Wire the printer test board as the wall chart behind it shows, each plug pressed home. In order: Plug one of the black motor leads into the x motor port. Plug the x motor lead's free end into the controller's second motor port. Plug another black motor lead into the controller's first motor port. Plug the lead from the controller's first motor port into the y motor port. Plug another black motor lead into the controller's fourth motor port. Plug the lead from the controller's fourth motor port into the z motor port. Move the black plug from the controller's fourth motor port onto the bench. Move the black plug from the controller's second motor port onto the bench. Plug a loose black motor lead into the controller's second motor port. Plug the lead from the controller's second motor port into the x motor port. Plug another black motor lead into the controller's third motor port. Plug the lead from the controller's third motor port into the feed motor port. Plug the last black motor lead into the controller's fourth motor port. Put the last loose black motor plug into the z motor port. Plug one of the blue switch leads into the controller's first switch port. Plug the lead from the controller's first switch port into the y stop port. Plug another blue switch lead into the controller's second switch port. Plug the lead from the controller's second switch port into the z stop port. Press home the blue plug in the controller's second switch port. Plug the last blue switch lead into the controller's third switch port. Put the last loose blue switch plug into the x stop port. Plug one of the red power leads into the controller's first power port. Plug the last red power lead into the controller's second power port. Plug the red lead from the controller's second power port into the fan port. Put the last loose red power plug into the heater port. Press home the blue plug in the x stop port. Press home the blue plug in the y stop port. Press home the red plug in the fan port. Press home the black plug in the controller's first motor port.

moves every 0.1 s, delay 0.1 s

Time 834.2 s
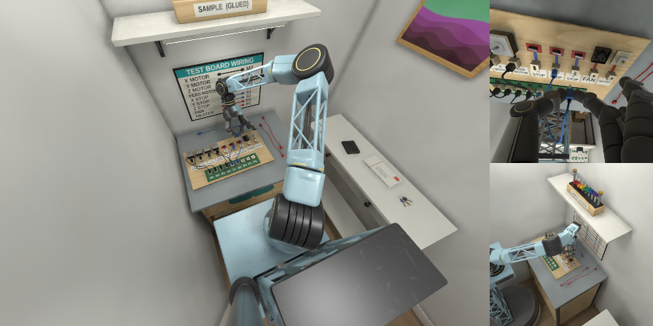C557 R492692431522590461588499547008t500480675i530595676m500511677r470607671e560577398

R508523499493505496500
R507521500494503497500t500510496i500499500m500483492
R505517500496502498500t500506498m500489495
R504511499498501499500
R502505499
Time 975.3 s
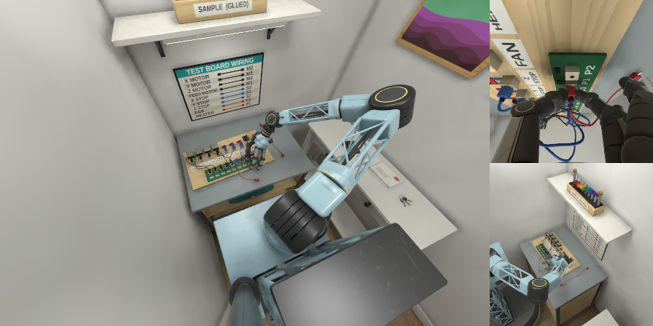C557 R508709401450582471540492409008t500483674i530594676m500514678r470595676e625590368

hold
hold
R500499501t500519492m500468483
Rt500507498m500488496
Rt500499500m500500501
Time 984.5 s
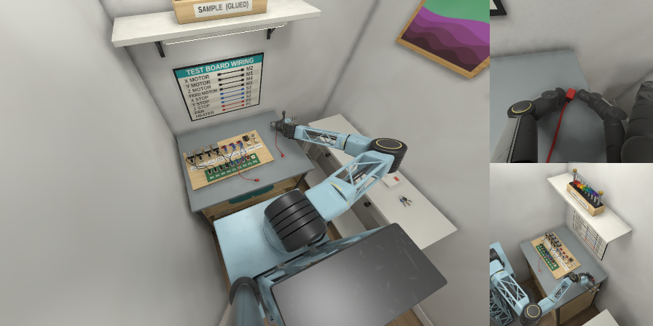C557 R565719486495556582600501506020t500477675i530622659m500521678r470625657e643637352

R499503501500506500500
R500503500500504500500
Rt500501501i500503497m500497500
Rt500504501m500495500
Rm500494500
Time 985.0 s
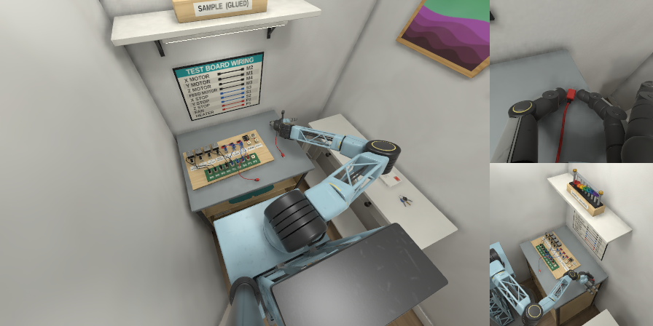C557 R565718486501556583600502497018t500478676i530622660m500520678r470625657e642640352

R500503501t500506500i500503497m500494500
Rt500502499m500498499
Rt500508497i500501499m500489495r500497503
Rt500514494i500498502m500479490r500493506
Rt500518492i500494504m500475488r500493506
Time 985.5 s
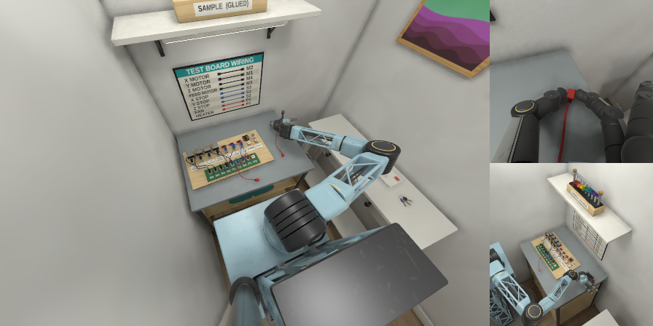C557 R565718486501556583600503497012t500480676i530621661m500516678r470624657e642640352

R501502501i500493506r500492506
R501499501i500493505r500492506
R500495500i500496503m500476488r500492506
R499489499i500496502r500492505
R499484497t500511496i500496503m500483492r500492505
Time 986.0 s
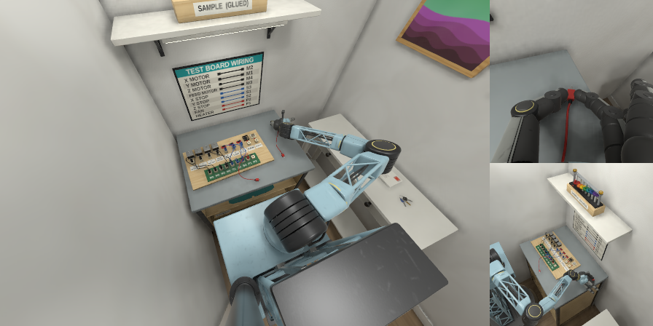C557 R565717486501556583600502497009t500482675i530610669m500514678r470611668e642638352

R500483494t500507498i500496502m500489496r500493504
R500485492i500496502r500493504e504489495
R500490495i500499500
R500496498i500505497r500496502
hold
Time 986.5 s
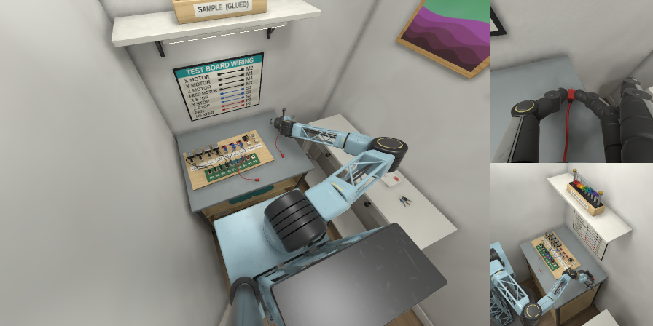C557 R565711483501556583600502497010t500482675i530600675m500515678r470600674e643634351

hold
Rt500507498m500488495r500497501
hold
hold
Rr500498501e499493503
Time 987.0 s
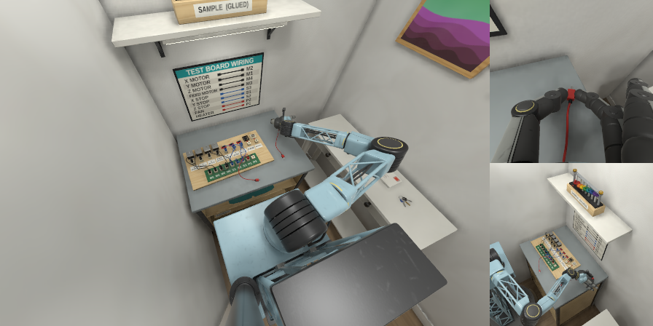C557 R565711483501556583600502497010t500482676i530607671m500515678r470597676e643634351

Re497481507
Re496473511
Re493470512
Re492471512
Rt500508497m500486494e491470512
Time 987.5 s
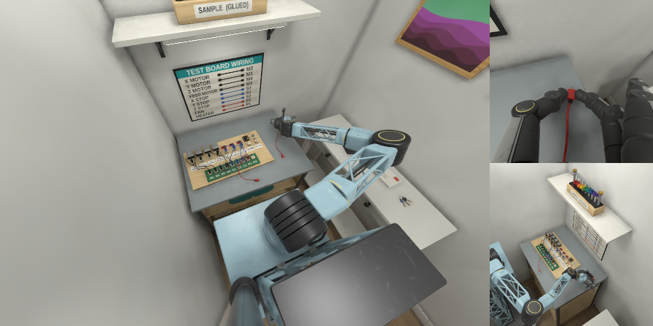C557 R565712483501556583600502497010t500482676i530607671m500515678r470595676e642625354

Rt500507498m500488495e490470512
Re489471512
Re488471512
Re487472512
R500500500e486473512
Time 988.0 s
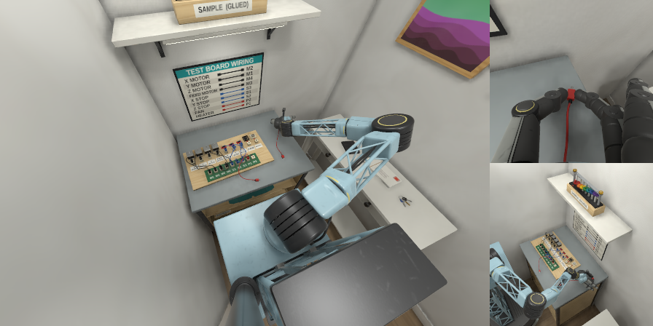C557 R565711483501556583600502497010t500482676i530607671m500515678r470595677e637610360

Re485474512
Re484475512
Re484476511
Re483476511
Re482477511
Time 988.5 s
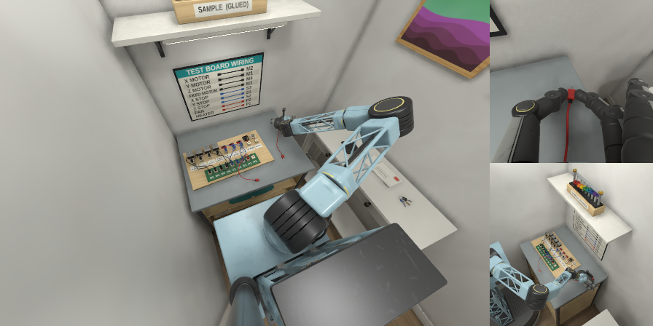C557 R565711483501556583600502497010t500482676i530607671m500515678r470595677e628595367

Re482478511
Re481479511
R500500500499500499500e480479511
Re480480511
Re479481510
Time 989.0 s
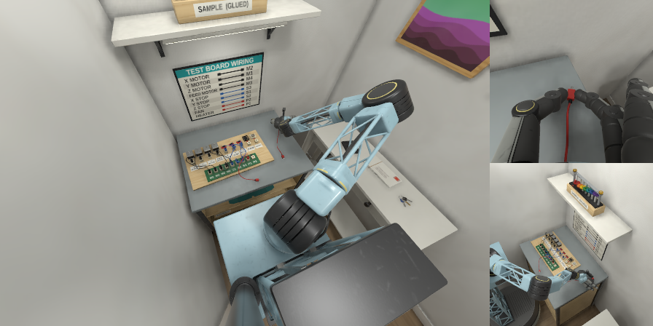C557 R565711483501556583600501498010t500482676i530607671m500515678r470595677e618585372

Re479482510
Re479483510
R500499500e478483510
Re478484510
Re477485509
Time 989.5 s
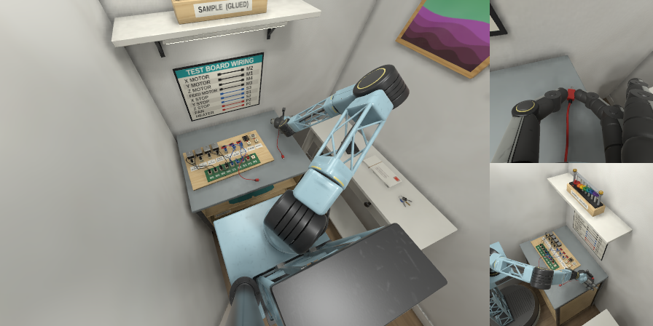C557 R565711483501557582600501498010t500482676i530607671m500515678r470595677e608577377

Re477486509
Re477487509
Re477487509
Re476488509
Re476489508
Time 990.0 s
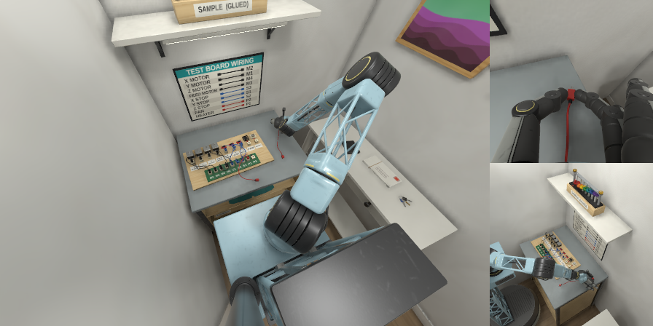C557 R565711483501557582600501498010t500482676i530607671m500515678r470595677e597571381

Re476490508
R500499499e476490507
R501494497498501500500
R502487494495502500500e483477495
R504479489490504500500t500508497m500486494
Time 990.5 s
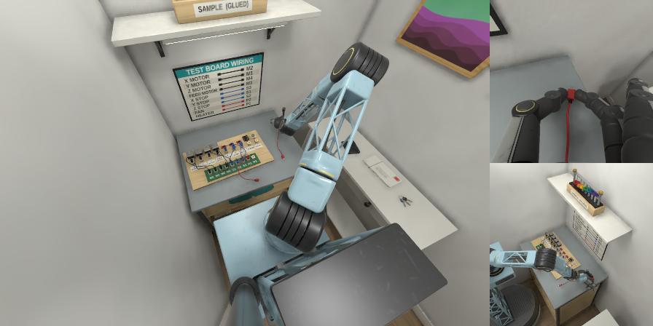C557 R565710483501557582600501497010t500482676i530607671m500515678r470595677e589566383

R503473486487504500500
R505469485485505500500t500509496m500484493
R506468484484505501500t500511496m500481492e456453480
R506468484484506501500t500512495m500479490
R505469483484506501500t500514494m500476488
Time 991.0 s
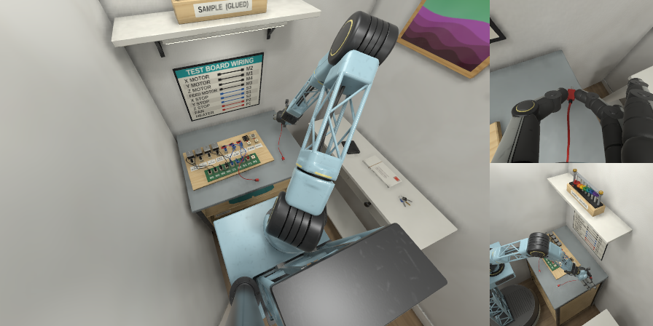C557 R568696475507575566599501489009t500482675i530607671m500515678r470595677e570541373

R505470483485507502500t500515493m500474487
R505471483486508503500
R504471481487508504500t500515494
R504471480487508504500
R506472479486509504500e460486487
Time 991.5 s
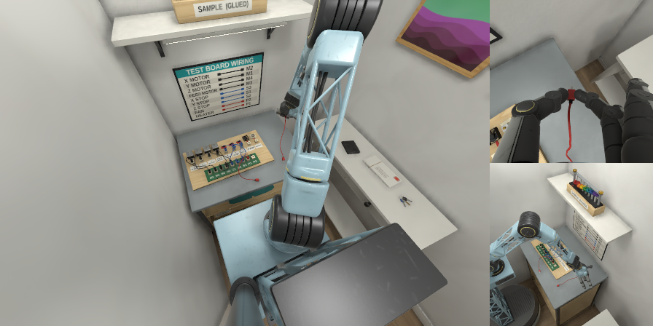C557 R571683466509587548597503477009t500483675i530607671m500515678r470595677e551529366

R507472479486509504500e469489488
R508474479486509504500
R507474479487508504500
R506475478488508504500
R506473478490508504500
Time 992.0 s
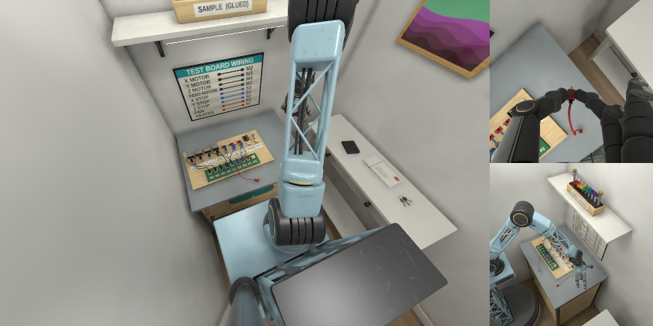C557 R574668453507597524592503461009t500483675i530607671m500515678r470595677e536522357

R507471477492507504500
R506470477493507504500
R506471476493507504500
R505473476493507503500
R505475475493507503500
